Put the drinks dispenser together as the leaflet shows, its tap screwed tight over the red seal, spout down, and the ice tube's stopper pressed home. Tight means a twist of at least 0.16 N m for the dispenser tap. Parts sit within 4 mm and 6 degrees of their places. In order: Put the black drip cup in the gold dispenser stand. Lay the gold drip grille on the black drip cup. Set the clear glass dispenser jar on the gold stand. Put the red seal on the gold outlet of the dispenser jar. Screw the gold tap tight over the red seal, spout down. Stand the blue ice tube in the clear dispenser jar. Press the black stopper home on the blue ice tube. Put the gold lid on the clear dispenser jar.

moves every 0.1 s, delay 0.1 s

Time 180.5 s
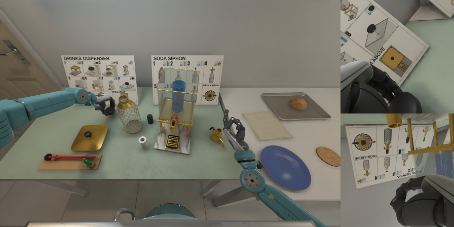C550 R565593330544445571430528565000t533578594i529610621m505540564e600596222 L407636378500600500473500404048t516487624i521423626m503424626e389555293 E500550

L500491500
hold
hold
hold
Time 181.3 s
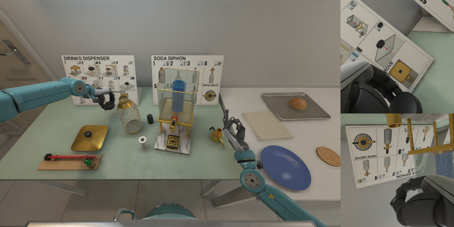C550 R565593330544445571430528565000t533578594i529610621m505540564e600596222 L411625380499600500470500405048t516487625i521423626m504424626e387549293 E500550

L528457510500505500500
L528456512500505500500
L528456512499505500500
L528455512499505500500e516479511
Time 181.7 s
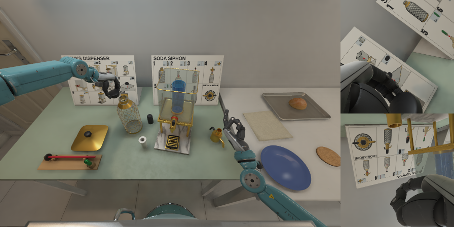C550 R565593330544445571430528565000t533578594i529610621m505540564e600596222 L423606384500600500463500407048t516487625i521423626m504424626e390541296 E500550

L528455511500505500500e517478511
L527454511500506500500
L528455511500506500500
L529456511500505500500
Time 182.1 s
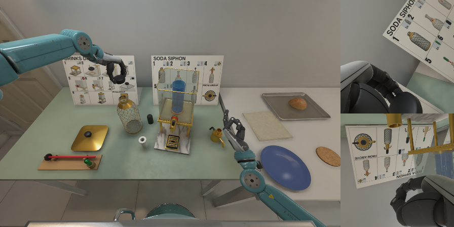C550 R565593330544445571430528565000t533578594i529610621m505540564e600596222 L435587389500600499456499410048t516487625i521423626m504424626e397533301 E500550

L529456510500505500500
L530456509500505500500
L534458505500505500500
L538462501500506500500
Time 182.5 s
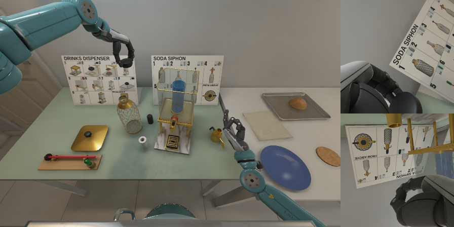C550 R565593330544445571430528565000t533578594i529610621m505540564e600596222 L448568393500600499449499414048t516487625i521423626m504424626e409526305 E500550

L541468494500506500500e526480503
L543474488501506500500
L544483480501506501500
L545491474500506500500
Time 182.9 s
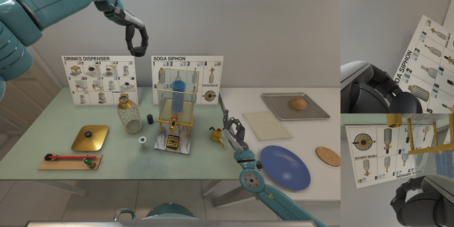C550 R565594330544445571430528565000t533578594i529610621m505540564e600596222 L466555389499600500442500419048t516487625i521423626m504424626e420519307 E500550

L544495470500506500500
L543498468500505500500
L542500467499505500500e504489497
L541501468499506499500t500478497e507489498
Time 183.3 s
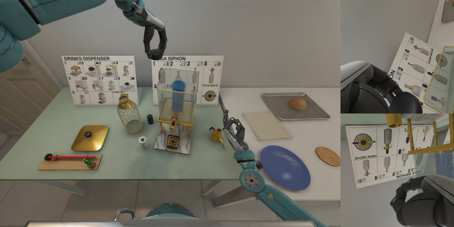C550 R565594330544445571430528565000t533578594i529610621m505540564e600596222 L485554376498600500435499424048t516487625i521423626m504424626e420515306 E500550

L541502469500506499500
L538505470500505500500
L530514476
L520522485499502500500
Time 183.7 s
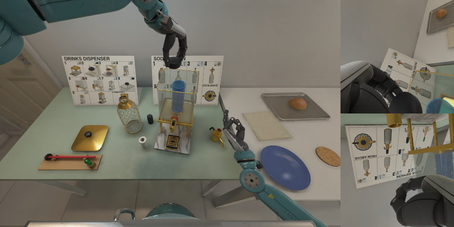C550 R565594330544445571430528565000t533578594i529610621m505540564e600596222 L501555363498600500430499429048t515487625i521423626m504424626e424511305 E500550

L510527493
L503527498500501499500
L501523500e498508502
L500517500
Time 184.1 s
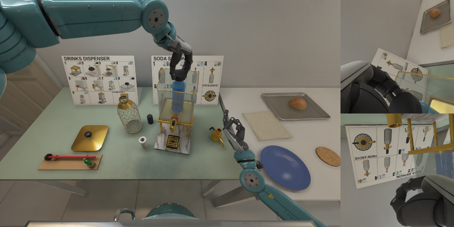C550 R565594330544445571430528565000t533578594i529610621m505540564e600596222 L505567360499600500428499430048t515487625i521423626m504424626e425515307 E500550

L500509500
hold
hold
hold
hold
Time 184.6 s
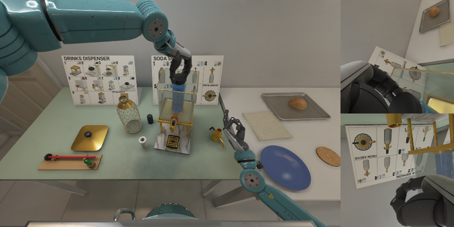C550 R565593330544445571430528565000t533578594i529610621m505540564e600596222 L505570360499600500428499430048t515487625i521423626m504424626e425516307 E500550

L500502499499500501500
L500504499
L500504499499500501500
L500504500
L499505500
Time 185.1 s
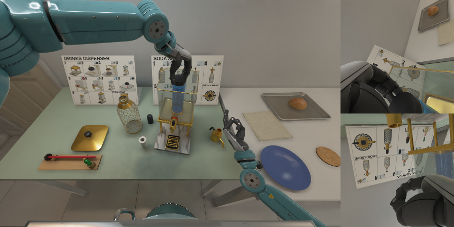C550 R565593330544445571430528565000t533578594i529610621m505540564e600596222 L505571359498600499428498430048t515487625i521423626m504424626e426516307 E500550

L499506500
L499505500
L499505500
L499505500t502479496m500509497
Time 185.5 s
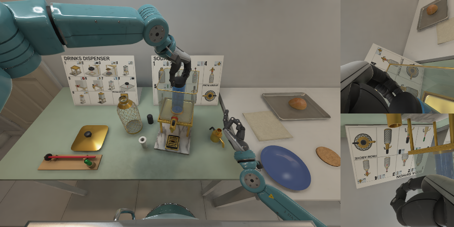C550 R565593330544445571430528565000t533578594i529610621m505540564e600596222 L505573359498600499428498430048t515487625i521423626m504424626e425517307 E500550

L500506500
L500506500
L500505500
L499505500
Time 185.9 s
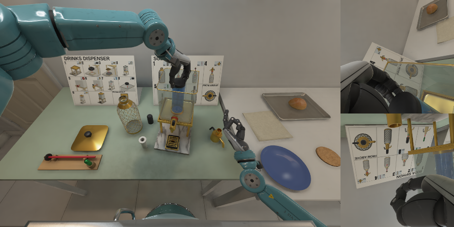C550 R565593330544445571430528565000t533578594i529610621m505540564e600596222 L505575360498600499428498430048t516487624i521423626m504424625e425518308 E500550

hold
hold
L500500500500500500500
hold
hold
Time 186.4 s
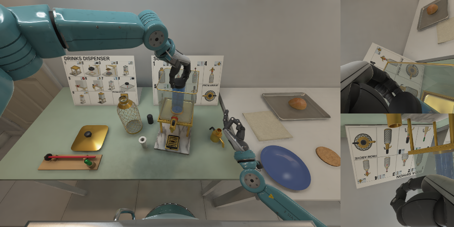C550 R565594330544445571430528565000t533578594i529610621m505540564e600596222 L505575360499600499428499430048t516487624i521423625m504425625e425518308 E500550

hold
Lt500487499i500507499m500505499
Lt500498500i500501500m500501500
Lt500501500i500499500m500499500
Lt500501500i500498500m500498500
Lt500501500i500498500m500498500
Lt500502500i500498500m500498500
Lt500506500i500493500m500492500
Lt500509500i500489500m500488500
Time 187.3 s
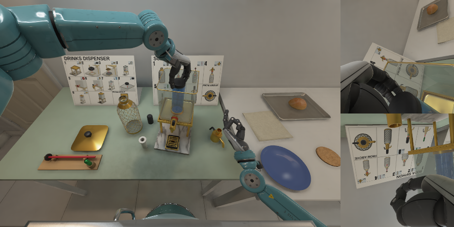C550 R565593330544445571430528565000t533578594i529610621m505540564e600596222 L505575360499600499428498430054t516490624i522420626m503422625e425518308 E500550

Lt499506500
Lm501495500
hold
Lt500499500
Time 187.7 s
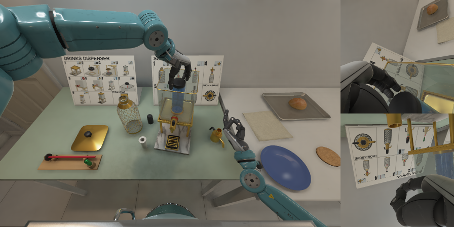C550 R565593330544445571430528565000t533578594i529610621m505540564e600596222 L505575360499600499428498430072t515498625i522410626m504410625e425518308 E500550

Lt500499500
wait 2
L500498500
L500494499500500501500
L500483499
L499472500
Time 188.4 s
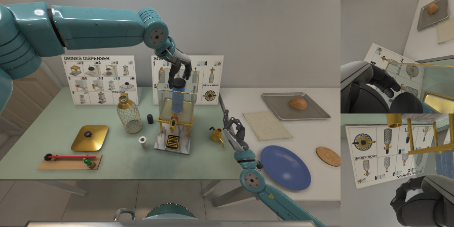C550 R565593330544445571430528565000t533578594i529610621m505540564e600596222 L505573359498600499428498430072t515497624i522409626m504410625e425518307 E500550

L497465499500499500500
L491465496500497500500t500499500i499501500
L475475493500491500500t500496500i499502500m500502500e479479489
L458488490500485500500t500498500m500501500e465479484
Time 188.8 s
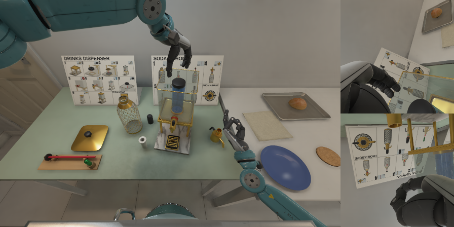C550 R565594330544445571430528565000t533578594i529610621m505540564e600596222 L502559358498600499431498428071t515496624i521410626m504410625e424512306 E500550

L448495487500482500500t500496500i500502500m500502500e459483481
L446498486499481500500t500491500i500506500m500504500e458488479
L447499487500481500500t500499500i500501500m500501500
L447500487500481501500
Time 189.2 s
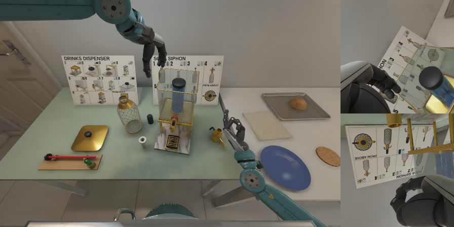C550 R565594330544445571430528565000t533578594i529610621m505540564e600596222 L480557353499600499453499412060t515490625i521414626m504413625e407505298 E500550

L446502486499480501500t500504500i500498500m500499500
L447505487499480501500t500501500i500501500m500501500e468499475
L448510488500480501500e471501476
L450514488500480501500
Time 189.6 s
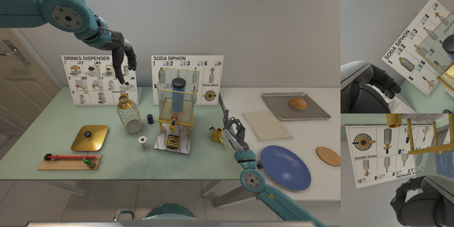C550 R565593330544445571430528565000t533578594i529610621m505540564e600595222 L457558348499600499480499402064t515493625i521413626m504413625e391503288 E500550

L452519489500479500500t500495500i500502500m500501500
L454526490500479500500t500499500i500501500m500501500
L458532491500480501500t500495500i500503500m500502500
L461536492500481501500t500501500i501500500m499500500e487515491
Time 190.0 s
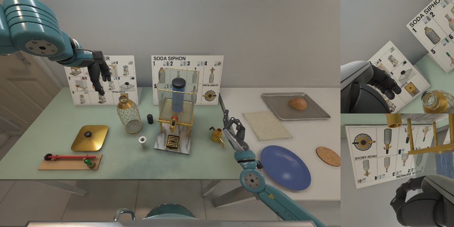C550 R565593330544445571430528565000t533578594i529610621m505540564e600596222 L436568343499600499511499401060t515490625i521415626m504414625e380509279 E500550

L463539492500481501500m500501500e488517493
L465540492500481500500t500501500i500500499m500501500e487526494
L465542493500481500500i500501500
L464543495500481501500
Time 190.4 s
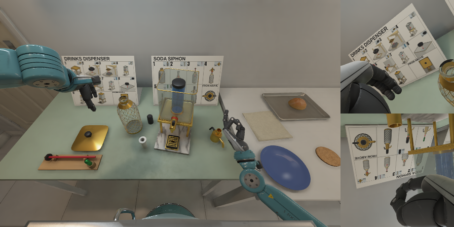C550 R565594330544445571430528565000t533578594i529610621m505540564e600596222 L420585340499600499539499408059t515490625i521416625m504415625e373518276 E500550

Re501500500 L464542494500481501500m500501500e492525495
L464542493501481500500e492529493
L463541493501481500500t500496500i500503500m500502500e493525493
L463540494500481501500t500499500i500501500m500501500
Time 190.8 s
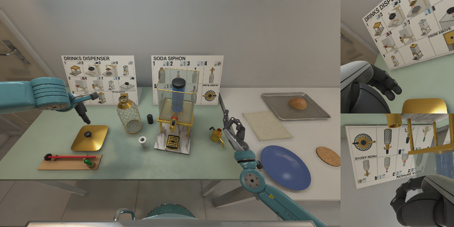C550 R565593330544445571430528565000t533578594i529610621m505540564e600596222 L405603338499600499563500423058t515490625i521417626m504416625e369529273 E500550

L464539494500481501500t500495500i500503500m500502500
L465538494501482500500t500501500i500499500m500501500e499519497
L471532495501485500500t500501500i500499500e499517498
L480523496500489500500i500499500
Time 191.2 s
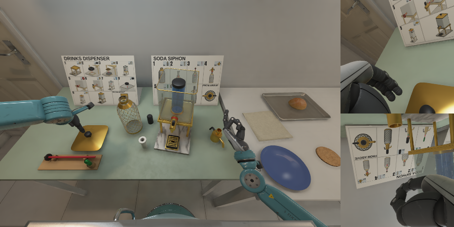C550 R565594330544445571430528565000t533578594i529610621m505540564e600596222 L389620335499600499582500443054t515487625i521418626m504418625e368538272 E500550

L491512498500494501500
L497503500
hold
hold
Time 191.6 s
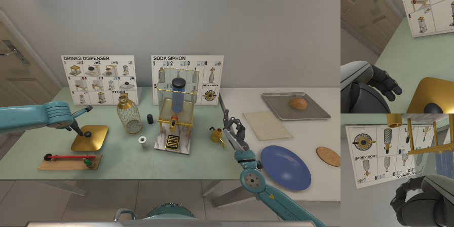C550 R565593330544445571430528565000t533578594i529610621m505540564e600596222 L385624335499600499586501449055t515489625i521418626m504418625e368540272 E500550

hold
hold
L501500500
hold
L501500500
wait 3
L503507505500500499500
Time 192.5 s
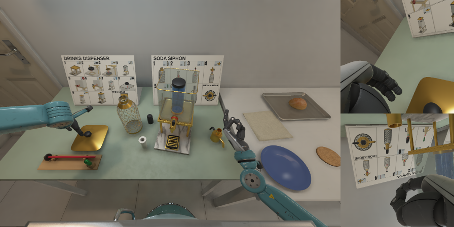C550 R565593330544445571430528565000t533578594i529610621m505540564e600596222 L386624335499600499586501449055t515489625i521418626m504418625e368540272 E500550

L506514510
L508521512501500499500
L508524511501500499500
L505524507
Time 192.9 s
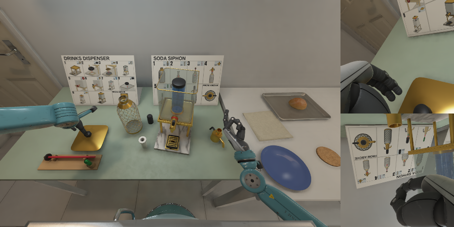C550 R565593330544445571430528565000t533578594i529610621m505540564e600596222 L388629338500600500586500449055t515489625i521418626m504418625e371542277 E500550

L503521504
L501516501
L501511501
hold
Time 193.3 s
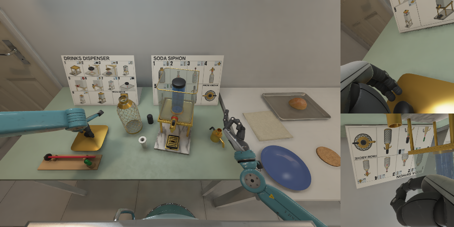C550 R565593330544445571430528565000t533578594i529610621m505540564e600596222 L390638340500600500586500449055t515489625i521418626m504418625e375547281 E500550

L500501500
hold
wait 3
L499500500
hold
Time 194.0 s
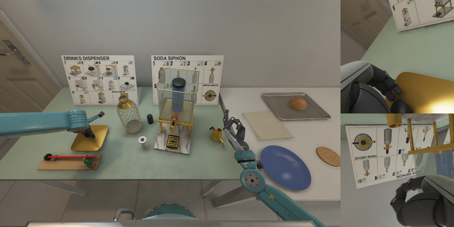C550 R565593330544445571430528565000t533578594i529610621m505540564e600596222 L390640340500600500586500449055t515489625i521418626m504418625e375548281 E500550

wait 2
L500500499
L500500498499500500500t500498500i500503500m500503500
Lt500495500i500505500m500505500
Li500505500m500505500
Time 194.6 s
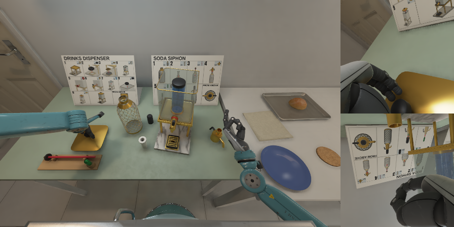C550 R565593330544445571430528565000t533578594i529610621m505540564e600596222 L390640340500600500586499449054t515488625i521418626m504419625e375548281 E500550

Lt500496500i500505500m500505500
Lt500496500i500505500m500505500
Lt500496500i500506500m500505500
Lt500496500i500506500m500505500
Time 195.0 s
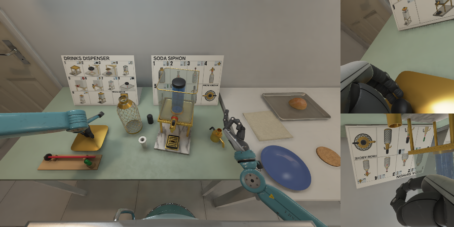C550 R565593330544445571430528565000t533578594i529610621m505540564e600596222 L390640340500600499586499449042t515483625i521425626m504425625e375548281 E500550

Lt500495500i500506500m500505500
Lt500495500i500506500m500505500
Lt500495500i500506500m500505500
Lt500495500i500501500m500505500
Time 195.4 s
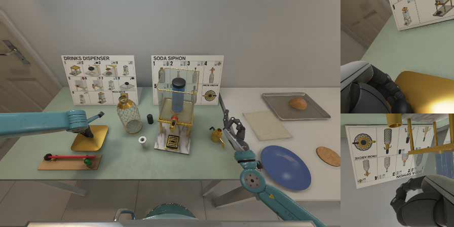C550 R565593330544445571430528565000t533578594i529610621m505540564e600596222 L390640340500600499586499449030t515477625i521432626m504432625e375548281 E500550

Lt500499500m500505500
Lt500493498i499507498m500502499
Lt501487497i499512497m500504498
Lt501486496i500510497
L500498500t501486497i500510498m500505498
L500495500e500495500
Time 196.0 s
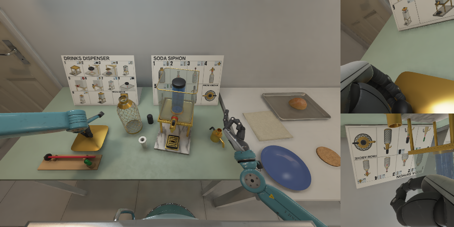C550 R565593330544445571430528565000t533578594i529610621m505540564e600596222 L390640340500600499586499449024t515475624i521435625m504435625e375548281 E500550

L499489500t501486496i499510497e498492498
L499484500t501484496i499511497m500506498e496491496
L500478500t501482495i499512496e494490494
L500474501t501481495i499513496e493489493
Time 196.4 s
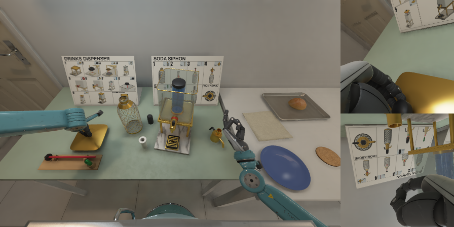C550 R565594330544445571430528565000t533578594i529610621m505540564e600596222 L389637340500600499586499449024t515475624i521435626m504435625e374546280 E500550

L500477500e494490494
L500483500
L500490500
hold
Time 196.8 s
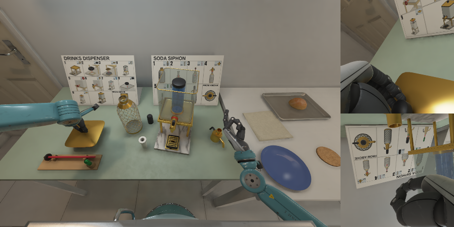C550 R565593330544445571430528565000t533578594i529610621m505540564e600596222 L389627339500600499586499449024t515474624i521435626m504435625e372541277 E500550

hold
hold
L504486501500504500500
L509472501500508500500
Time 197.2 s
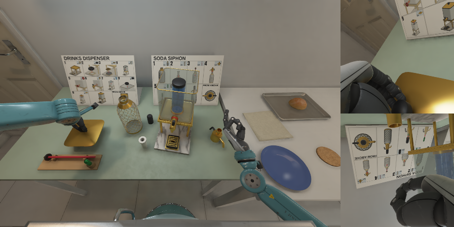C550 R565593330544445571430528565000t533578594i529610621m505540564e600596222 L389626340500600499586499449024t515474624i521435626m504435625e372541277 E500550

L512458502500512500500
L513451503500515500500e492482486
L514448503500516500500e493481486
L515448503500516500500e494484487
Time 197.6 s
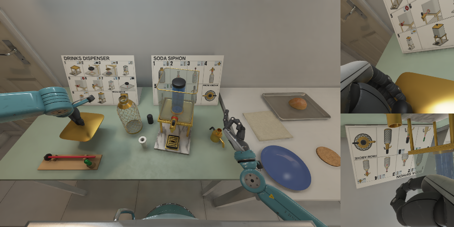C550 R565593330544445571430528565000t533578594i529610621m505540564e600596222 L394610340500600499576500436024t515474624i521435626m504435625e368535272 E500550

L515448502500515500500e495486489
L515447502500515500500e496486490
L516447503500516500500e498486492
L515447503500516500500e500485495
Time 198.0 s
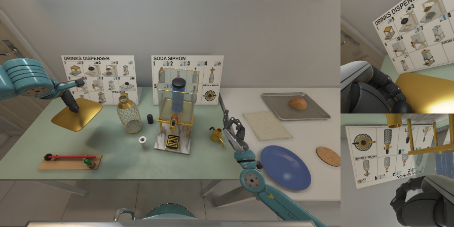C550 R565594330544445571430528565000t533578594i529610621m505540564e600596222 L400588341500600500560500420023t515474624i521435626m504435625e366529267 E500550

L516448502500515500500e501485497
L517449502500516500500e502485499
L522451502500517500500e504484502
L527455503500517500500e508482508
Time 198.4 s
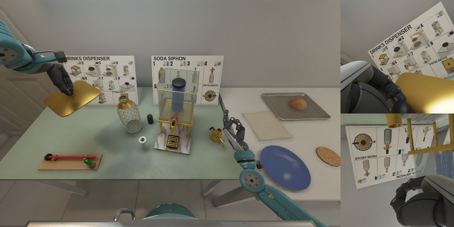C550 R565594330544445571430528565000t533578594i529610621m505540564e600596222 L407566342500600500539500408023t515474624i521435626m503435625e366523266 E500550

L536463506500518500500e512482514
L543470510500519500500e516481519
L549480510500518500500e519484523
L552489510501517500500e521486525
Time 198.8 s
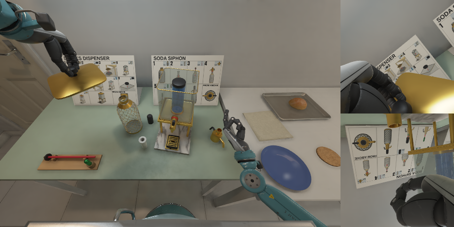C550 R565593330544445571430528565000t533578594i529610621m505540564e600596222 L422550345500600500512500401023t515474624i521436626m503435625e372514271 E500550

L553496510501516499500e523489526
L553498510500516499500m501507497e525491526
L554501510500516500500e528494527
L554500510501515500500e530494526
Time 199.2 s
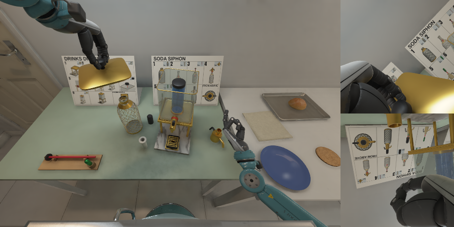C550 R565594330544445571430528565000t533578594i529610621m505540564e600596222 L445548349500600500488500401023t515474624i521436626m504435625e382510283 E500550

L553500510501515500500e531495524
L553498510501516499500e533497523
L553499510500516499500e535500523
L553499511500515500500e538501521
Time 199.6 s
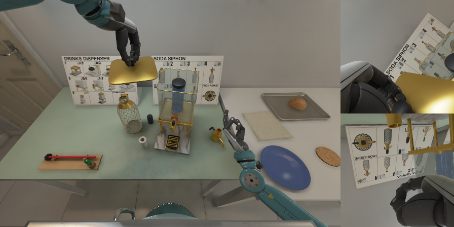C550 R565594330544445571430528565000t533578594i529610621m505540564e600596222 L468548353500600501465501406023t515474624i521436626m504435625e396508294 E500550

L553498510501515500500e540502519
L552498510501515500500e540504517
L549501510501515499500e540505515
L544508508501513499500
